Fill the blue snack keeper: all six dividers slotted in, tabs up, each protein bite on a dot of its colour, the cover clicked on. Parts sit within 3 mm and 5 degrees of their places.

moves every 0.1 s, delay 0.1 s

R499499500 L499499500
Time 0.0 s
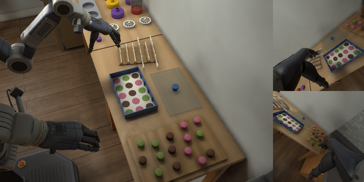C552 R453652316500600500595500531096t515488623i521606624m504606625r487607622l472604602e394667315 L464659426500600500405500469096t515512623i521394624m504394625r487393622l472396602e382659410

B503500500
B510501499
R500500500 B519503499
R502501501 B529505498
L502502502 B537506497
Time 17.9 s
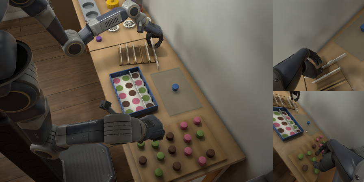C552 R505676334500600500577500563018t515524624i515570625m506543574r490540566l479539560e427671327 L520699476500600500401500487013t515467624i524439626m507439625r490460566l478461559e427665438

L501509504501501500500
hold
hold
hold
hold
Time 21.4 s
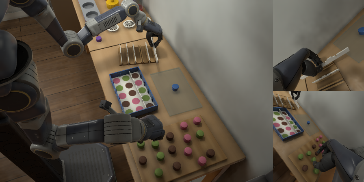C552 R505676334500600500577500563018t515524624i515570625m506543574r490540566l479539560e427671327 L518693469501600500401501485001t515462625i524446625m507445625r491460564l479461558e426665438

L472497445499495501500
L472500445499495500500
L472500445500496501500t501497499m500501500
L472500445500496501500
L472500445500495500500
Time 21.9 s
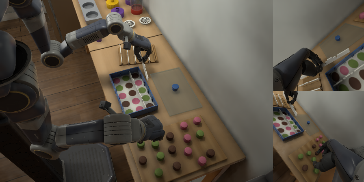C552 R505676334500600500577500563018t515524624i515570625m506543574r490540566l479539560e427671327 L503691439500600500403501476001t515462625i524447626m506446625r491460564l479461558e407670428

L472500445500495500500
L473503448499496501500
L475507452499496501500
L481512463500496500500
L489516480
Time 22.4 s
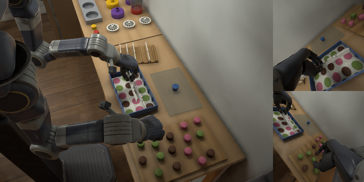C552 R505676334500600500577500563018t515524624i515570625m506543574r490540566l479539560e427671327 L489694411501600500405501468001t515462624i524447626m506446625r491460564l479461558e394670427

L495514492499499501500
L498506498
L499501500
hold
hold
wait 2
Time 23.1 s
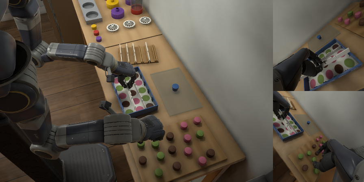C552 R505676334500600500577500563018t515524624i515570625m506543574r490540566l479539560e427671327 L487698407500600500406500466001t515462624i524447626m506446625r491460564l479461558e392670428

L499500501
hold
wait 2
L499500500501499497500
L498501500501498494500
L497501500500498494500
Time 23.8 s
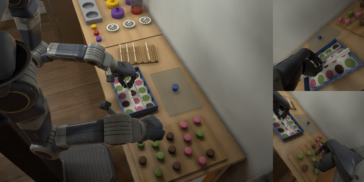C552 R505676334500600500577500563018t515524624i515570625m506543574r490540566l479539560e427671327 L487698408501600500406501466001t515462624i524447626m506446625r491460564l479461558e391670428

L498500500500498495500
L499501500
L499503500
L499503500500500499500
hold
